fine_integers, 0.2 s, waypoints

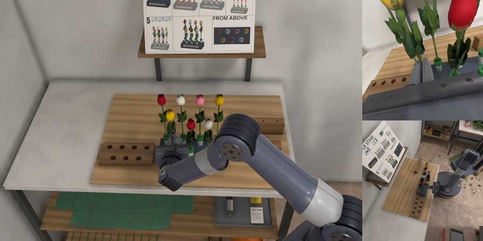R 681 81 954, 74 -61 -27, -63 -77 0, 4. Base. Camera -80 624 2014, 55 -42 -72, -65 -76 -5
68147,8118,95413,20975,-7480,15842,403,0,0,0

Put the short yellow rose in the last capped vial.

68025,8143,93839,20989,-7462,15837,8,-13,-16,-1
